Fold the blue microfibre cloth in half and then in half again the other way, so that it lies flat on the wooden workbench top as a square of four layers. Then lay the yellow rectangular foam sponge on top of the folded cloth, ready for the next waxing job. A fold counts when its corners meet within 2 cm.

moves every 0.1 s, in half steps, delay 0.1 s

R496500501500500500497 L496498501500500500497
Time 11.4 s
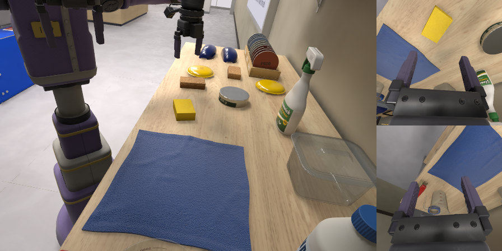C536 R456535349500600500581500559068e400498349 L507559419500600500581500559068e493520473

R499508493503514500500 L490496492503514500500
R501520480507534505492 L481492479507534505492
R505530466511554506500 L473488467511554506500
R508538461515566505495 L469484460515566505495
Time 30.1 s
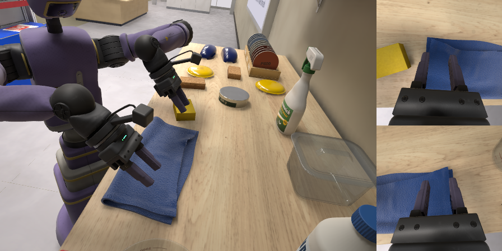C536 R494584319572568484478500402031e405560339 L508584382559580486478499402031e499547442

R499500528 L514490533
R504502555497498500500 L531484564500500500519
R507502577 L544478590
R508502590497500497500 L551474605501498499516
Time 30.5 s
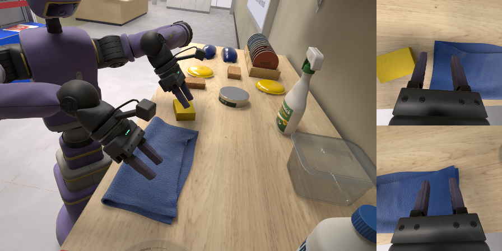C536 R494584324572567484478499402031e404559339 L512582390559580486477499403045e499550450

R509504600497500497500 L554472610501498499500
R512506605497500500503e530484521 L553472606501498499508
R513506610497500500500 L548476594
R511504611497498500500 L537482577
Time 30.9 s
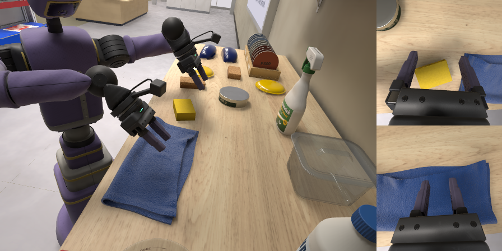C536 R498585346573566482478497402031e408556342 L524577413559580486478499403068e495563470

R511504608499498499500 L519488545
R512504605499500499500
R509504600496500498500
R509504594
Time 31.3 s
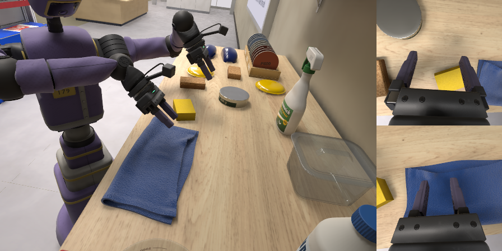C536 R501586370573565480478495403034e418554350 L529574424559580486478500402068e492568475

R509504581499498499500
R505502563
R501500534
R497498511
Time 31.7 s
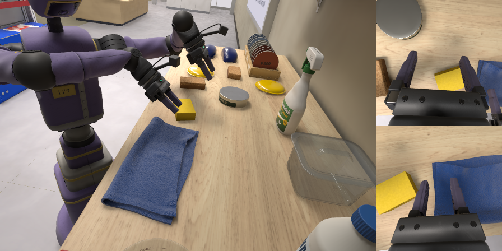C536 R503588388574564479479493403034e426554360 L530574424559579487478500402068e492568475

R496498501
hold
hold
hold
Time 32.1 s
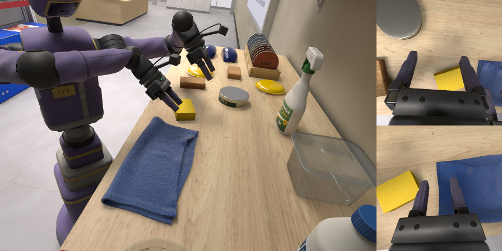C536 R504588389574564480479493402034e427554361 L529574423559579487478500402068e492568475

R496516498
R494536497
R494544497e506522500
R496546498e506520500
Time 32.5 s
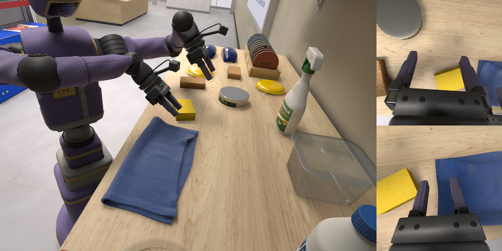C536 R503593389574564480479493402034e427556361 L529574423559579487478500402068e492568475

R496544498
R496540498
R494534500
R496528501
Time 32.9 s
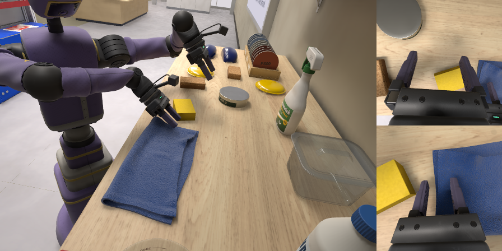C536 R503603388574564480479493402034e428561360 L529574423559579487478500402068e492568475

R496520501
R497512500
R496508501
R497506500500500500489
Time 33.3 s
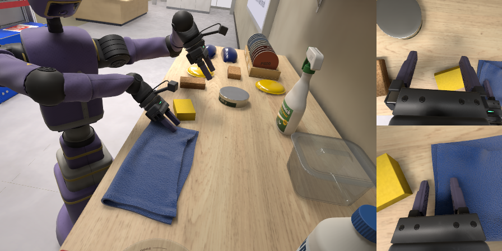C536 R503606389574564479479493402034e428564361 L529574424559579487478500402068e492568475

R496504496
R495504494501500501481
R496504493
R495504494501500501493
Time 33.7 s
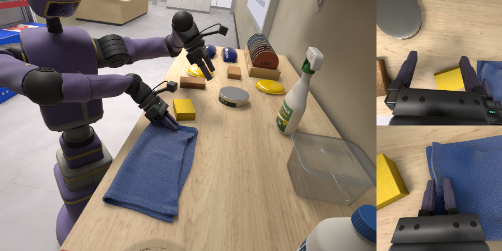C536 R503606387574563479479492403013e428564360 L529574423559579487478500402068e492568475

R495504491501500501494
R495504491
R496502493
hold
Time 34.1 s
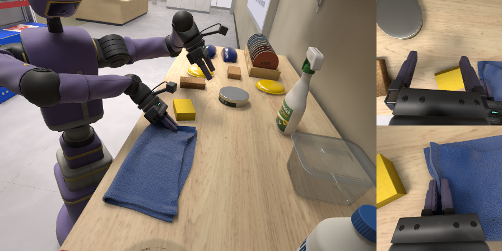C536 R503606386574564479479493402007e427564359 L529574424559579487478500402068e492568475

R497498497 L497498500
R496494498
hold
hold
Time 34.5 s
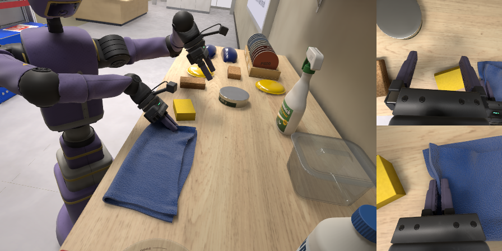C536 R503606385574564479479493402006e427563358 L530574423559580487478500402068e492568475

hold
R493482490513500499500
R491464478527500500500
R489458470533500500500
R489458467535498500500
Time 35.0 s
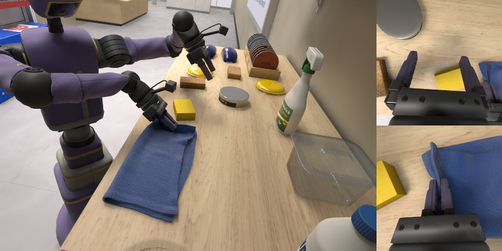C536 R502602383574566486479503402006e423562354 L530574424559579487478500402068e492568475

R489462464540498502500
R488464460542498505490
R486466451544496504500
R483466442544494501500
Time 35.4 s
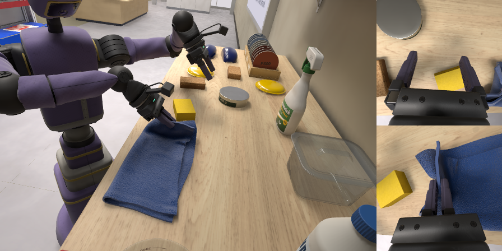C536 R500593375572569507480531407006e415562346 L530574424559579487478500402068e492568475

R481470431543494499500
R479476422540496499500
R477484418530498497500
R476494419520500495500
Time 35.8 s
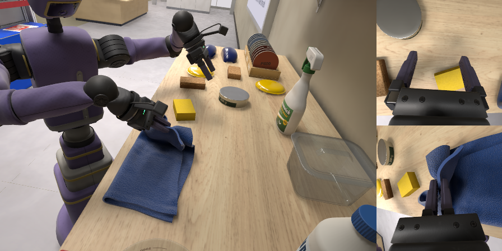C536 R496587359571563531483559421005e407567340 L529574423559579487478500402068e492568475

R476502425510502493500
R478508431503504492500
R479510438500506494500
R483510448499506496500
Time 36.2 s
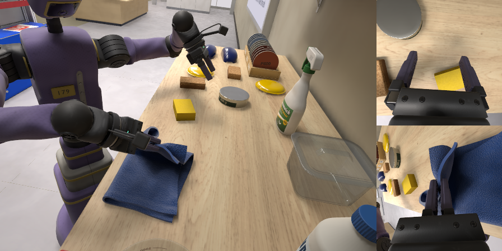C536 R492587342574556537485567427005e403572338 L530574423559579487478500402068e492568475

R490506471
R493500493499502499500
hold
hold
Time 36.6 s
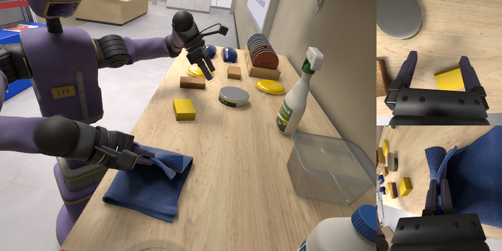C536 R490589334576555534484567427005e402573338 L530574423559579487478500402068e492568475

hold
hold
hold
hold
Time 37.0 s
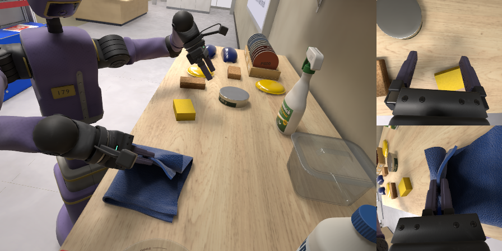C536 R490589334576555534484567427005e401573338 L530574424559579487478500402068e492568475

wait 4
R496500498 L496498501500498500500
R492506483500502497500 L492496500500488503500
R489514467500506494500 L489496497501478504500
R484524452499508493500 L485496495501470504500
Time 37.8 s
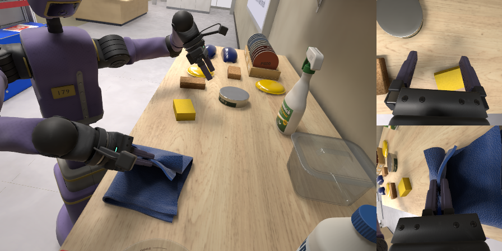C536 R490589333577555533484567427005e401573338 L529574424559580489482500402068e492567474

R483532445498508491500 L482494495500468506500
R484532452499506493500 L482494495500468506500e513468472
R488530463499506493500 L483496496500468506500e510466475
R489528470499506493500 L483496496500466506500e501448480
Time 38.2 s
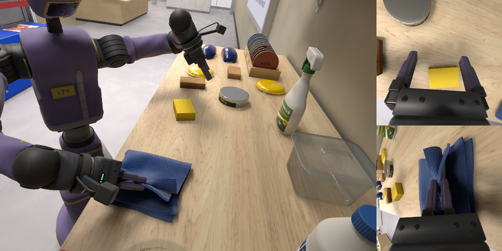C536 R487596321581550529484567427005e401577338 L526573422556582503506500400068e495562470

R490526477 L482494498498458507500e497438479
R491518484499504499524 L479494497497452508500e497442473
R493504493 L476498495497452508500e497446467
R493496498 L475502493497450508500e498452464
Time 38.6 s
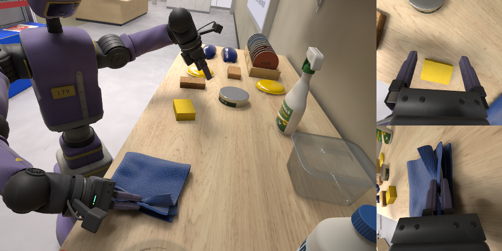C536 R486602315584548526484567427007e403579339 L523573421548585519537500407068e495551465

R494492503496500501500 L475504493495448507500e498460464
R493494498489500502500 L475508493494448508500e499470466
R492494488481500503500 L475510493493446507500
R490492480477500504500 L476514495493446507500
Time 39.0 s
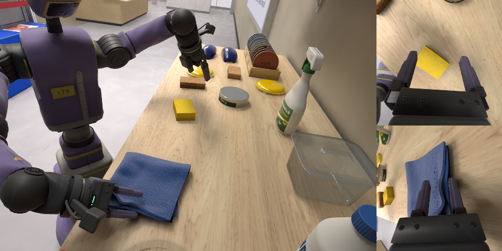C536 R486601313583550523483562423029e403578339 L517575419530589533574500432068e494542458

R489488475473500506500 L476518495491448505500
R486478472470500506500 L476522495493450504500
R483458475473500506500 L476522495493452504500
R473442482475500509504 L476522495491454502500e501496489
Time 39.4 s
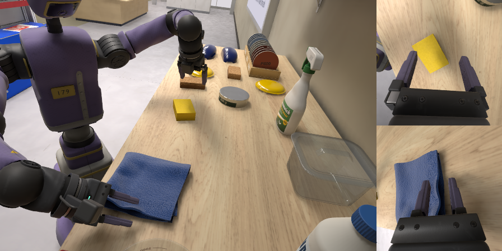C536 R485599308581557513481547414029e403574338 L513579418515592537592500462068e495542455

R452438492477498510500 L478522496491456502500e503502492
R433440501478498509506 L479522495493458501500e509516495
R423446505480498510500 L480520496493462501500e510520496
R425452506482498513504 L483518496493466501500e510522499
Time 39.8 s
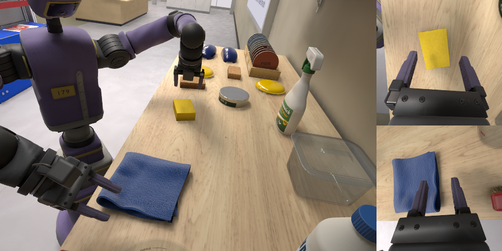C536 R476586304577564503480529406037e393567334 L509584416501594534600500495068e496544455

R432458505484498512500 L485516498494470500500e509520498
R447468504488498508500 L487512498496476498500e506516497
R471484504496498504500
hold
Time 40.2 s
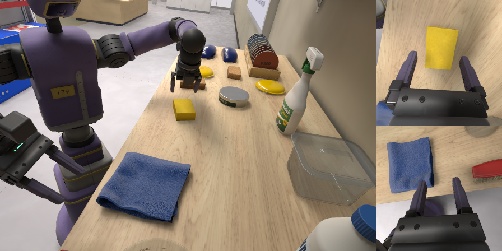C536 R462577305572569495479515403041e380562333 L506588415494595530598500519068e497548456

L499500501
hold
hold
hold
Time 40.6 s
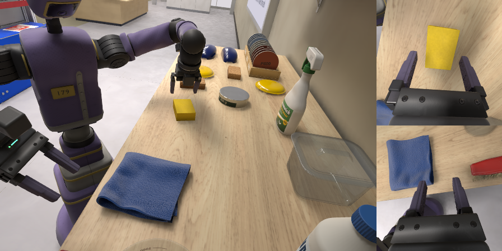C536 R461576305571570495479515403041e380562333 L506588415494595529598500519068e498549456

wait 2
E500495
E500477
E500455
E500443
E500452
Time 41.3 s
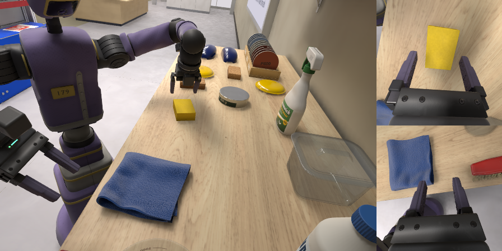C536 R461576305571570495479515403041e380562333 L506588415494595529598500519068e498549456

hold
hold
hold
hold
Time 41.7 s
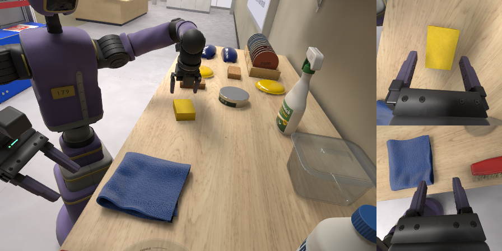C536 R461576305571570495479515403041e380562333 L506588415494595529598500519068e498549456

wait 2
L497500503
L503516503
L506534503500502500500
L504544504500504500500
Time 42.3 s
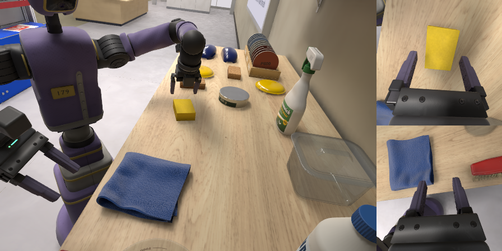C536 R461576305571570495479515403041e380562333 L507591415494595529598500519068e498550456

L500544503
L499538501
L499532501
L496530501
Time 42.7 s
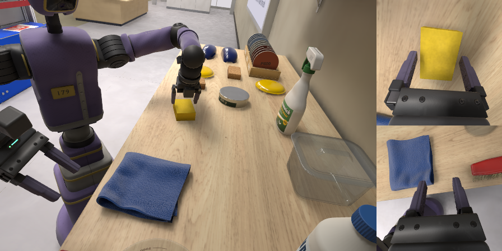C536 R461576305571570495479515403041e380562333 L508599415494595530598501518068e499553457

L496530501e506518495
L497522503
L497514503
hold
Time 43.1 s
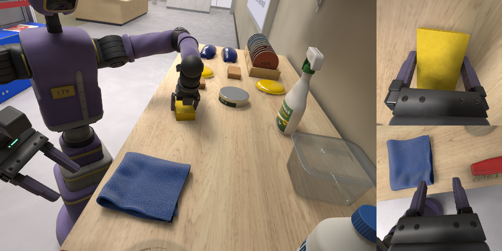C536 R461576305571570495479515403041e380562333 L508606416494595530598501518068e499557457

hold
L497498500500500500496
hold
L497500503500500500496
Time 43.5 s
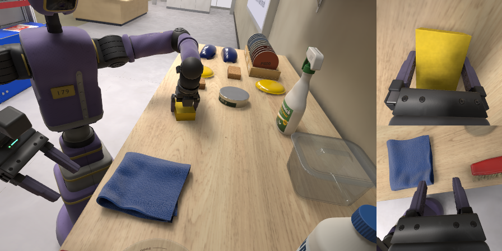C536 R461576305571570495479515403041e380562333 L508607415494595530598500518065e499557457

hold
L496498501500500500496
L497498500
L499498501500500500496
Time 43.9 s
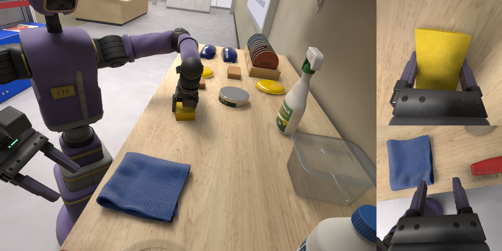C536 R461576305571570495479515403041e380562333 L508607415494595530598501518059e499557457

hold
L497498503499500499496
hold
L497500500500500500496
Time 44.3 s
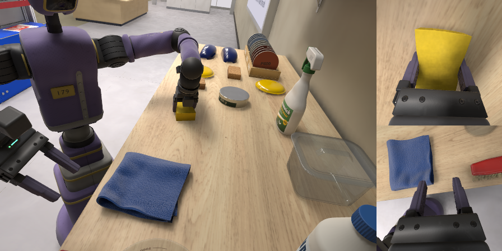C536 R461576305571570495479515403041e380562333 L508607415494595529598500518055e499557457

L497500500
L497498503500500500496
hold
L497496500
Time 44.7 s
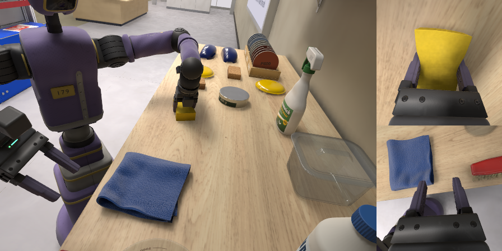C536 R461576305571570495479515403041e380562333 L508607416494595529598501518051e499557457

L497492500500500500496
L497484503
L497470503
L496456498
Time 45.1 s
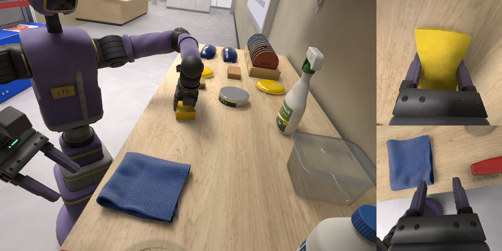C536 R461576305571570495479515403041e380562333 L508605415494595529598501518050e499557457

L492446483500500500496
L490444468
R497500503 L491464475
hold
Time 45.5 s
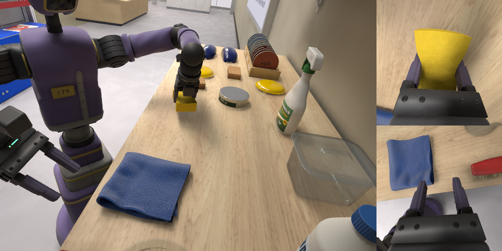C536 R461576305571570495479515403041e380562333 L507594412494595529598501518048e499552453

L497498503500500500496
hold
hold
hold
